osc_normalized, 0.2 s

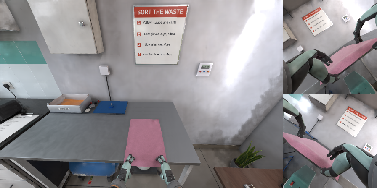R 357 -81 15, 58 29 -76, 79 3 61, 37, tips 12 14 104, 18 64 106, 3 64 105. L 357 54 15, 58 -29 -76, -79 4 -61, 37, tips 12 -14 104, 18 -64 105, 4 -64 105. Base. Head 1 27. Camera 106 2 599, 87 2 -50, 2 -100 0

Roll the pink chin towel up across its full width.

[0.013, 0.000, -0.042, 0.018, -0.204, -0.001, -0.03, 0.000, -0.013, 0.000, 0.000, 0.013, 0.000, 0.000, 0.013, 0.000, 0.010, 0.004, -0.052, -0.007, -0.193, 0.004, -0.02, 0.000, 0.000, 0.000, 0.000, -0.013, 0.000, 0.000, -0.013, 0.000, 0.000, 0.000, 0.000, 0.000, 0.000]
